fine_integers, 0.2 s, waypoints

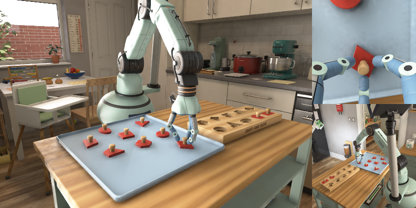R 531 -131 916, 0 0 -100, 65 76 0, 33, tips 0 -24 146, 21 12 147, -21 12 147. Base. Camera 1022 -637 1224, -76 59 -26, 61 79 0
53131,-13076,91637,10968,29420,17,3298,0,-2436,14640,2108,1226,14656,-2136,1244,14663,0,0,0

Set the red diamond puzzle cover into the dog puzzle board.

53139,-13153,91523,10774,29542,-3,3089,0,-2191,14639,1901,1077,14658,-1939,1100,14660,22,-7,-5
